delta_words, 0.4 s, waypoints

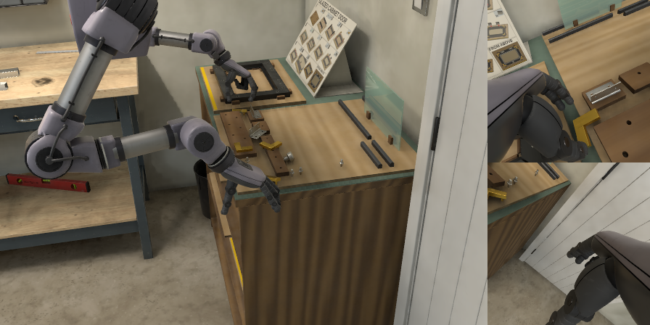R -17 750 1072, 1 100 -10, 97 2 23, 96, tips 15 -12 123, 26 105 124, 5 106 125, -16 106 122, -40 102 103. L -44 785 1786, -4 94 -32, -99 -9 -14, 60, tips 15 -9 124, 24 -84 125, 5 -84 125, -11 -40 66, -27 -37 59. Base. Camera 843, -2 51 86, 100 4 0

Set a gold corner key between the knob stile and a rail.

R right 0 L left 4 down 19 near 4 tipnear 2 cw 6 tipright 2 open 1t500500500i500500500r500500500l500500500 B500500500
